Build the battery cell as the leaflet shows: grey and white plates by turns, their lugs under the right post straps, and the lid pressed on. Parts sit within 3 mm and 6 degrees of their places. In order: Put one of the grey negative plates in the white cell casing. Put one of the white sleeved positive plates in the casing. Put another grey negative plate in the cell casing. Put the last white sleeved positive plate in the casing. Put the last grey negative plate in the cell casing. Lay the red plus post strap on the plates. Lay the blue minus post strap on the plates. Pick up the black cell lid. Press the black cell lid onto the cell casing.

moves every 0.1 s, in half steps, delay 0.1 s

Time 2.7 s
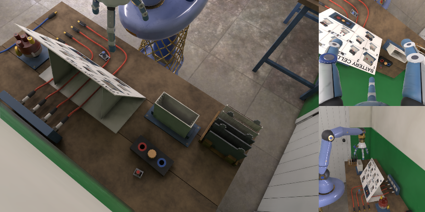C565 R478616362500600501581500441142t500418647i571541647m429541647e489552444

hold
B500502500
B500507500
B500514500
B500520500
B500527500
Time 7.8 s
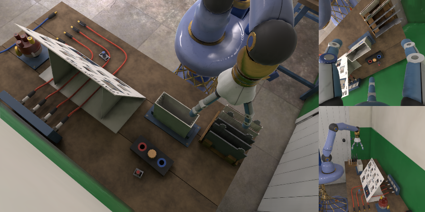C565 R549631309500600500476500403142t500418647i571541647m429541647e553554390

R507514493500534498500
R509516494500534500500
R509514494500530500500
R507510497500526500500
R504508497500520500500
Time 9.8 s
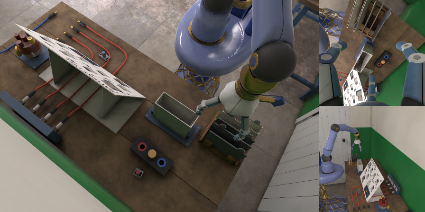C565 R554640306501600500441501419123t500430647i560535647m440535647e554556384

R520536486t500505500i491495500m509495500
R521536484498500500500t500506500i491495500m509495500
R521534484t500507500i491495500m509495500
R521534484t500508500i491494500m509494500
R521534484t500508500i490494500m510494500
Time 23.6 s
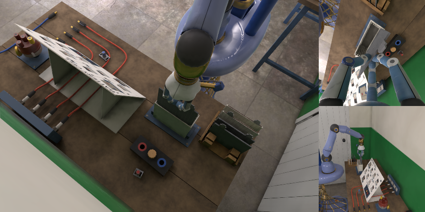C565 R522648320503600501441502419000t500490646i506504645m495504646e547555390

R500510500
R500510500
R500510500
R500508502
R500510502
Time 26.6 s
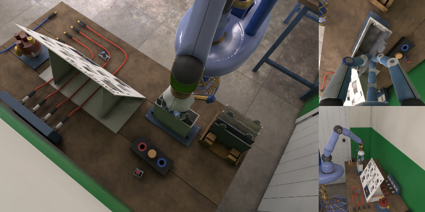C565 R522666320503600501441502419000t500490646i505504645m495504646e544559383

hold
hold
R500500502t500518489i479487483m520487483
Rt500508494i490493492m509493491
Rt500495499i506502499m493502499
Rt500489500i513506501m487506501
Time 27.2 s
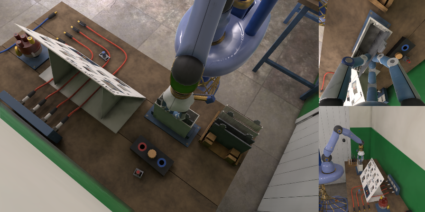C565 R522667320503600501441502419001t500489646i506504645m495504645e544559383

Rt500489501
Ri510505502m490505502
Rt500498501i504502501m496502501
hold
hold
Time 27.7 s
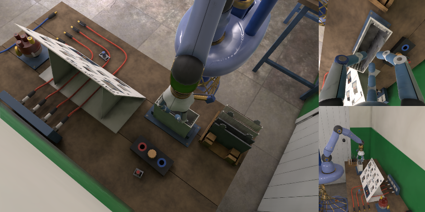C565 R522667320503600501441502419027t500478647i519511646m482511647e544559383

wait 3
R500498500
R500494500
R500486500
R500478500
R500472500
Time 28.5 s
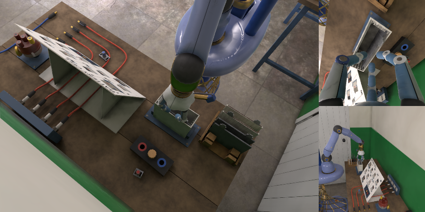C565 R522665320503600501441502419027t500479647i519511647m481511647e544558384

R500470498
R498476498
hold
R500498500
hold
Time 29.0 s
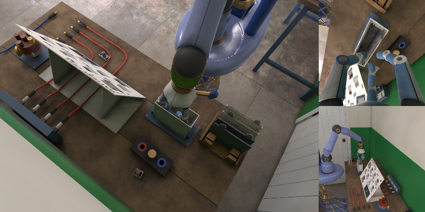C565 R522659320503600501441502419027t500479647i519511647m481511647e545557386

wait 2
R510500500
R525500501
R541498500498500500500
R553498502
R566498504
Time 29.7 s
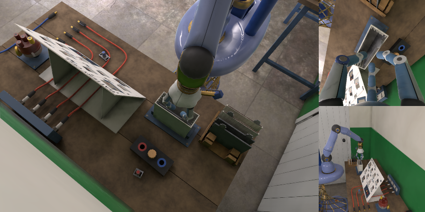C565 R527659320502600501441502419027t500479647i519511647m481511647e547556387

R578498503
R582498500500500500500
R579498499
R577498497500500500500
R577498499
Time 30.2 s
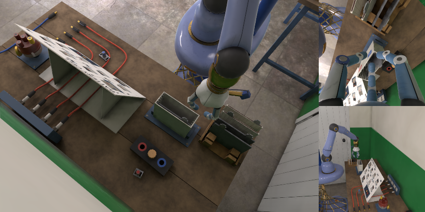C565 R547659320502600500441501419027t500479647i519511647m481511647e553554389

R575498500
R574498502
R578498501498498500500
R580500501
R577508499500500500500
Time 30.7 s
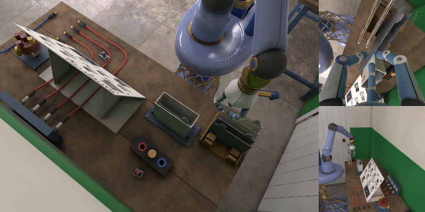C565 R567659320501600500442500419027t500479647i519511647m481511647e559554389

R571518500
R559526501
R543532502
R523530502
R509526502
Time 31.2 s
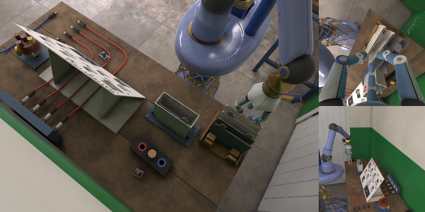C565 R585664320501600500442500419027t500479647i519511647m481511647e563556384

R500516502
hold
hold
R500498500
hold
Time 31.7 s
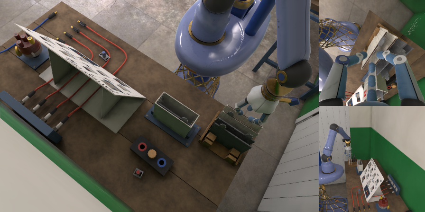C565 R585668320501600500442500419027t500479647i519511647m481511647e563557382

hold
R503488504500484500500t500501500i499500500m501499500
R505478505500466500500t500507498i492496497m508496497
R503482504500448500500t500503500i498499500m502499500
R500492502500432500500t500504498i495497498m505497498e484500499
R500498500500414500500t500510496i488493494m512493494
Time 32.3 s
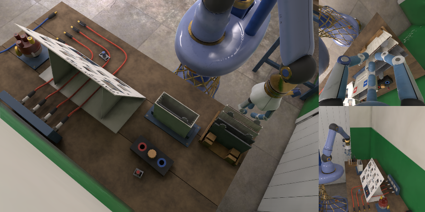C565 R586664321501600500468500405018t500483646i515509645m485508646e563556384

R500500498500402500500t500499501i501500501m499501501
R500500500500398500500
R500500500500396500500i507504504
R500500500500396500500
R500500500500398500500
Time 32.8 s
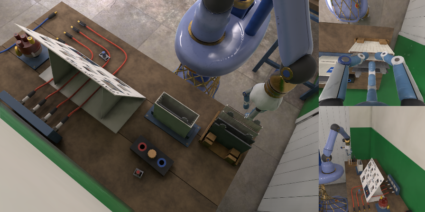C565 R587664320501600500555500417018t500482647i515508646m485509646e558557383

R500500500500398500500
R498500500500396500500
R498500500500396500500
R500500500500396500500
R500498500500396500500
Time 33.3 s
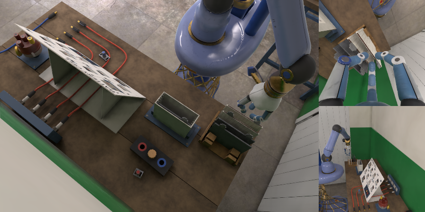C565 R587664321500600501600500497019t500482647i515509646m485509647e553558381

R500500500500398502500
R500500500500408500500
R500500500500422500500
R500504502500440500500
R503512506500458500500
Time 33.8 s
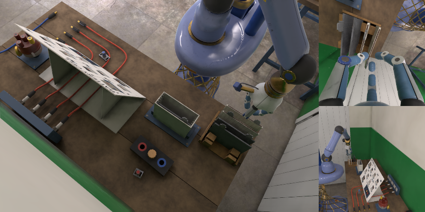C565 R588664321499600501569500572019t500482647i515509646m485509647e547560378

R503516504500478500500
R502516502
R500512500
hold
hold
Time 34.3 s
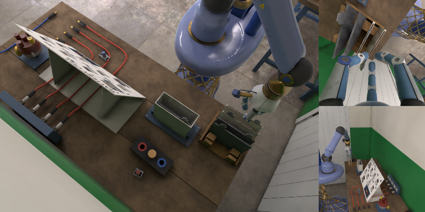C565 R588668322499600501558500581019t500482647i515509646m485509647e545562376

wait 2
R500502500
R500506502
R500510502
R500510500
R500510500
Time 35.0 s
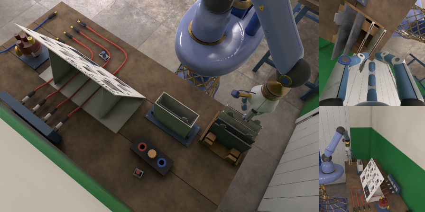C565 R588670322499600501558500581019t500482647i515509646m485509647e545563375

R500512500
R502512500
R502510500
R500510500
R498510500
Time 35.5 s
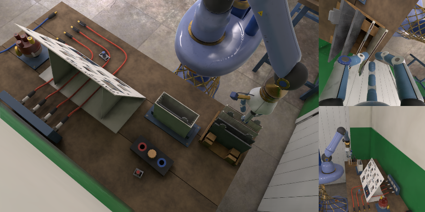C565 R588673322499600501558500581019t500482647i515509646m485509647e545564373

R500510500
R500508500
hold
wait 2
Rt500506500i496498500m504497500
hold
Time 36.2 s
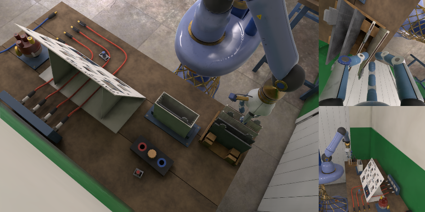C565 R588675322499600501558500581019t500482647i515509646m485509647e545565372

Rt500506500i496498500m504497500
Rt500501500i496497500m505497500
R500500500t500500499i496497500m505497500
Ri495497500m505497500
Ri495497499m500500499
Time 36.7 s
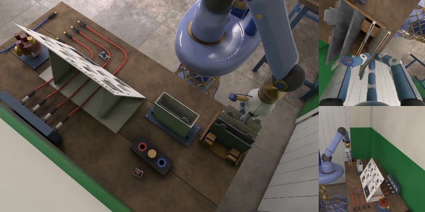C565 R588675322499600501558500581008t500487647i510506647m490506647e545565372

Ri495497499
Rt500509496i491495494m510494494
Rt500516492i482489487m520488487
Rt500522487i476485479m527484480
hold
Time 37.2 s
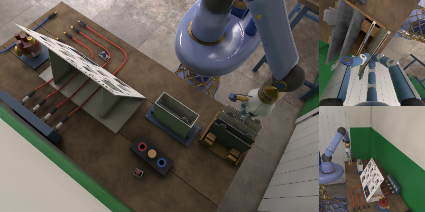C565 R588675322499600501558500581002t500487646i505504646m494504646e545565372

Rm524486481
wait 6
R500496500
hold
hold
hold
R500494500
R500490500e493500503
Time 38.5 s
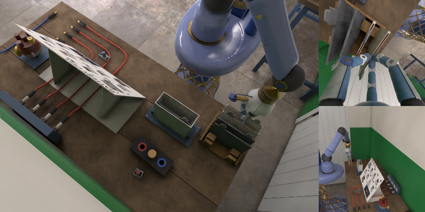C565 R588675322499600501558500581000t500488646i505503646m495503645e545565372

R500484500
R498480500
R498474500
R500468500
R500462500
